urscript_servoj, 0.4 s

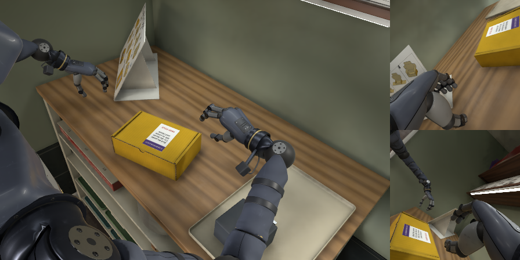R joints 43 17 -26 77 114 -72 -68, 556 2 1086, -3 79 -62, -2 62 79, 43, tips 15 18 124, 24 76 126, 6 76 126, -10 41 66, -21 39 59. L joints 85 101 -100 101 121 -36 -47, 443 496 1001, 16 -8 -98, -88 44 -17, 60, tips 15 -9 124, 21 -85 125, 4 -84 125, -12 -85 122, -28 -88 109. Torso joints 755. Base. Camera 65 -452 1653, 52 54 -66, 74 -67 3
servoj([0.7429, 0.3026, -0.4575, 1.3484, 1.9857, -1.2559, -1.1938]) # right
rq_move(140) # right
set_thumb([0.015, 0.018, 0.124]) # right
set_index([0.024, 0.076, 0.126]) # right
set_middle([0.006, 0.076, 0.126]) # right
set_ring([-0.010, 0.041, 0.066]) # right
set_little([-0.021, 0.039, 0.059]) # right
servoj([1.4836, 1.7558, -1.7490, 1.7616, 2.1204, -0.6248, -0.8154]) # left
rq_move(96) # left
set_thumb([0.015, -0.009, 0.124]) # left
set_index([0.021, -0.085, 0.125]) # left
set_middle([0.004, -0.084, 0.125]) # left
set_ring([-0.012, -0.085, 0.122]) # left
set_little([-0.028, -0.088, 0.109]) # left
set_torso([0.755])
set_base([0.000, 0.000, 0.0000])

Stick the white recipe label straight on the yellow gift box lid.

servoj([0.7437, 0.3023, -0.4576, 1.3465, 1.9859, -1.2565, -1.1945]) # right
set_thumb([0.015, 0.017, 0.124]) # right
set_little([-0.020, 0.039, 0.059]) # right
servoj([1.4695, 1.6918, -1.8078, 1.5884, 2.2310, -0.5658, -0.9017]) # left
rq_move(88) # left
set_index([0.021, -0.086, 0.125]) # left
set_middle([0.004, -0.086, 0.125]) # left
set_ring([-0.012, -0.086, 0.122]) # left
